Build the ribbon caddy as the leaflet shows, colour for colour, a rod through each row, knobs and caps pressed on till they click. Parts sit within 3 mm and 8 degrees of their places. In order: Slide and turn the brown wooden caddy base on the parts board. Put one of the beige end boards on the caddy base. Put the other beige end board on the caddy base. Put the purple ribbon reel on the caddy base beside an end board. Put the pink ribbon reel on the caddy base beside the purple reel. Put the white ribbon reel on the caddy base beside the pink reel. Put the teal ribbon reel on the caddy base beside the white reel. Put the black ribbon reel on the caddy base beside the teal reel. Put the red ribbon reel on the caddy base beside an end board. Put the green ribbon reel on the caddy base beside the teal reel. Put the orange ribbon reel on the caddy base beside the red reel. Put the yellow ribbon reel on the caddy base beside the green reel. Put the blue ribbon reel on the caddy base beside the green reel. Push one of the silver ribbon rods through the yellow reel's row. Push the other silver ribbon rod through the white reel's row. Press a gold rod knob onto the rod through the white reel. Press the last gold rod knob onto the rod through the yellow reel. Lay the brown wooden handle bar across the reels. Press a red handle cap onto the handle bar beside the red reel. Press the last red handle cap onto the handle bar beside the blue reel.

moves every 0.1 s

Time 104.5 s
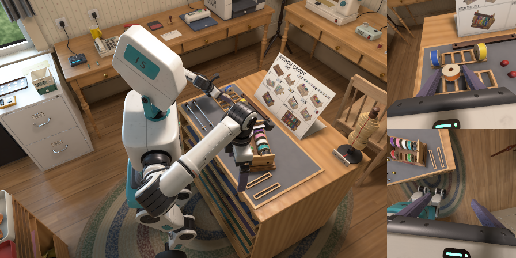C549 R527707376500600500512500401128e470662331 L534801571559574533548501412071e430724578

L500500500
hold
hold
hold
L501487492498497501500
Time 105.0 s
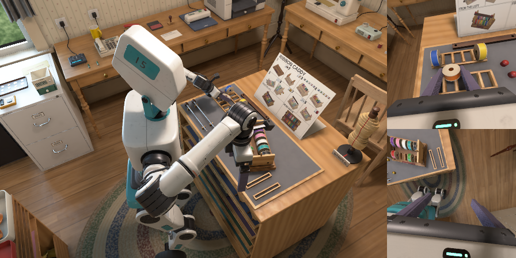C549 R527707376500600500512500401128e470662331 L534801571559574533548501412054e430724578

L503475481494494503500
L506474465489489507500
L508477451485484510500
L508479443483482511500
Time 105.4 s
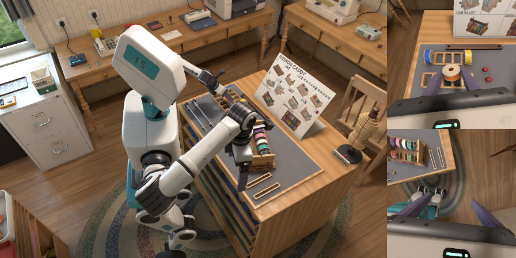C549 R526707376500600499512499401128e470662331 L537790557547583529562492422054e444720579

L507480442482482511500
L507479443482481510500e554476485
L508477443482481510500e549475481
L509476443482482510500
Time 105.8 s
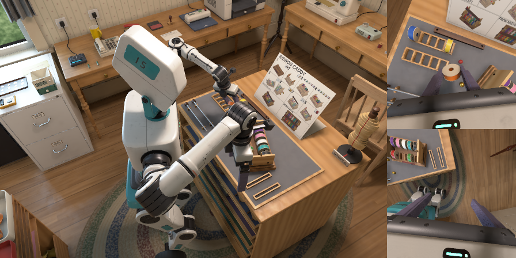C549 R527707376500600499512499401128e470663332 L540781532527595515583485446054e468710573

L509477443482482510500
L508477443482482510500
L508476443482482510500
L509476442482482510500e527490478
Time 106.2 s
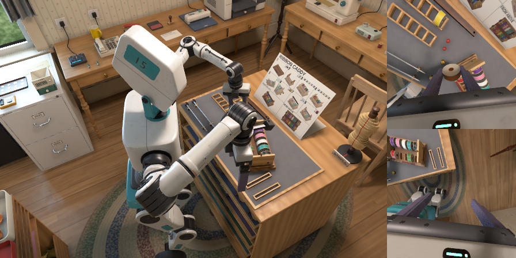C549 R527707376500600499512499401128e470663332 L544772510513599497595487472054e485704564

L509479442482482509500e524492478
L510491444483483509500e521500481
L509509449484484508500
L506532467489489505500
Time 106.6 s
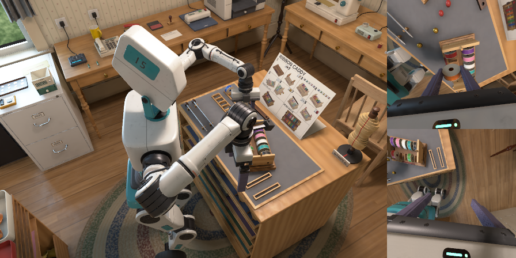C549 R527707376500600500512500401128e470662332 L550767482503596471600499504054e495704555

L502549486495496502500
L500550497498499500500
L500541501e501517502
L500523502e500507501
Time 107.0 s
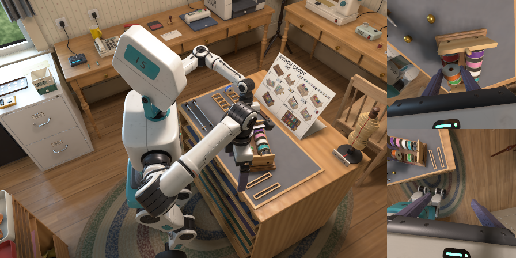C549 R527707376500600500512500401128e470662332 L550786478502594466600501508054e497714555

L500508501
hold
hold
L502505502501500500500
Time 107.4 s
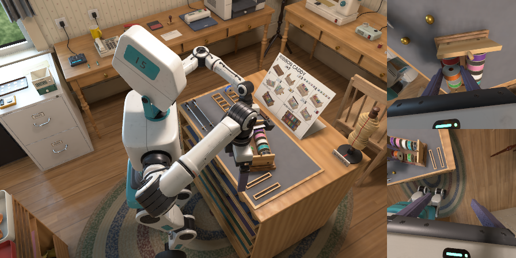C549 R527707376500600500512500401128e470663332 L550789478502594466600500508054e497714555

L504512503502501500500
L503515503
L501514502500500499515
L500510502500499499513
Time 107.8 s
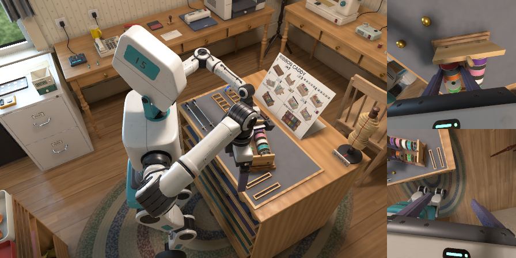C549 R527707376500600500512500401128e470662332 L552794479503594467600500507054e498716554

L500504502501500500500
hold
hold
hold
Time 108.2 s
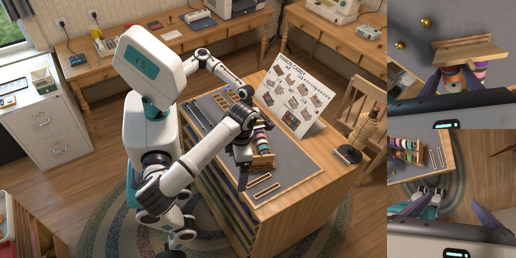C549 R527707376500600500512500401128e470662332 L552795479502595468600500507067e498717554

hold
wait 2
L500480500
L500459500
L501445501500499500500e496476501
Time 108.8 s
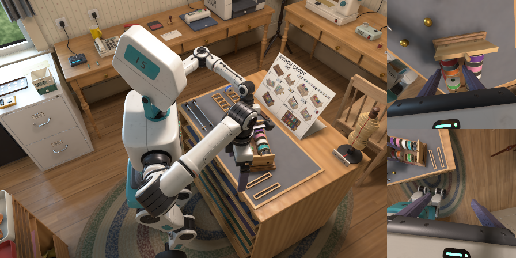C549 R527707376500600500512500401128e470662332 L552786479503595468600499507067e498713555

L503443506501499500507e496473499
L505454523503497501500e491478504
L506472541505493502500e487487510
L506494554506491502500e484497515
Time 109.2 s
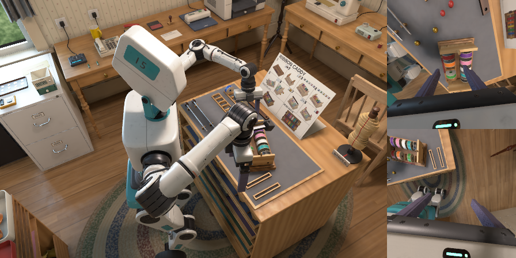C549 R527707376500600500512500401128e470662331 L553767489504596472599500513074e494704557

L505512560507491502500e484504516
L505523562508491503500e486507514
L506525561508490502500e487509513
L506525561508490502500e488508511
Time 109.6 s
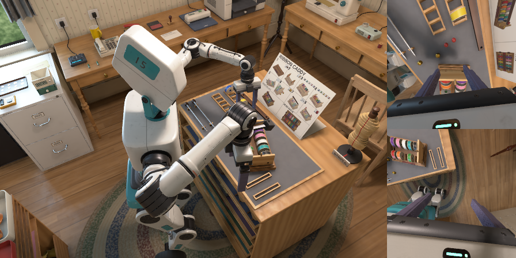C549 R527707376500600500512500401128e470662331 L555774516503598483596502527074e487707563

L507524560508490502500e493508507
L508523560508490502500e495507505
L507522559507491502500e498507503
L506518552507492501500e498505502
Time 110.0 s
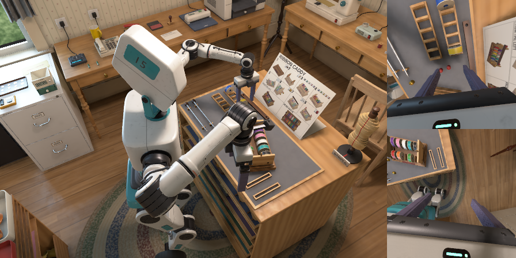C549 R527707376500600500512500401128e470662331 L557784542501600493591502541074e484710566

L503514542506493501500
L501508524
hold
L501499500501500499500
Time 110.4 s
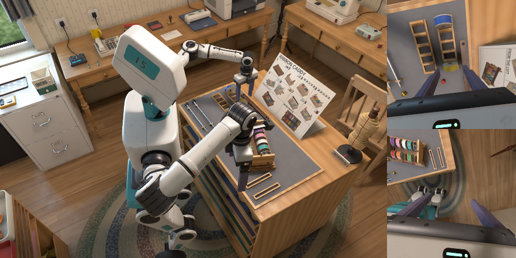C549 R527707376500600500512500401128e470662332 L557789554500600498588501547074e484712566

hold
L500502500
L499512499
L498523499501500500500
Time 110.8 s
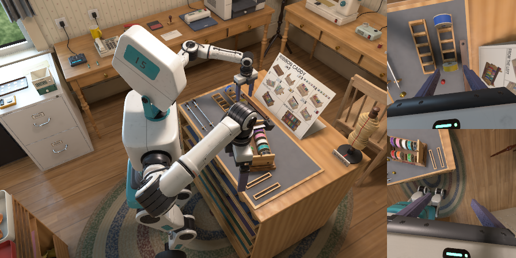C549 R527707376500600500512500401128e470662332 L557790554501600499588500547074e483712566

L498528499
L498527499501499500500
L498516500
L499505500500500500500
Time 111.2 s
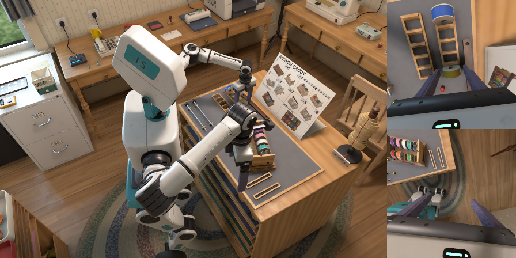C549 R527707376500600500512500401128e470662332 L556801554500600500588500548074e484716566

hold
L500500500500500500470
hold
hold
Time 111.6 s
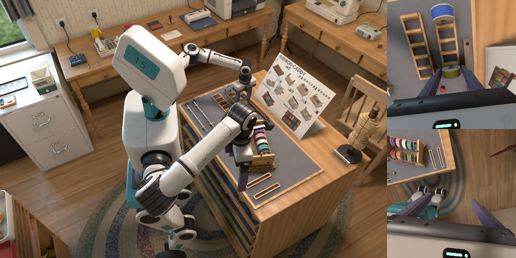C549 R527707376500600500512500401128e470662332 L556801554500600500588500548056e484716566

hold
hold
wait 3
L501482500
L501462499e498484500
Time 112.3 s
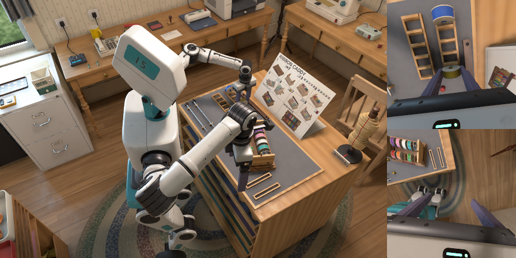C549 R527707376500600500512500401128e470662332 L556798554500600500588500548055e484716566

L499450490500502500500e498478499
L497449480500503500500
L497456466500505501500
L496467453500507501500
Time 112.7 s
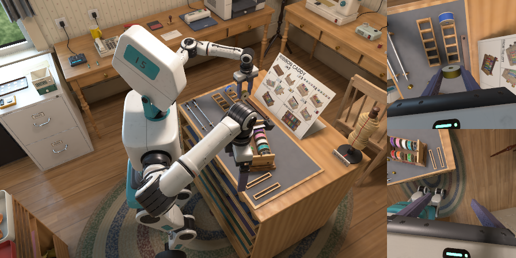C549 R526707376500600500512500401128e470662332 L556779548501600500589499545055e483707565

L494477444500508501500
L493482440500508500500e515485484
L494486440499509500500
L495488440499509500500
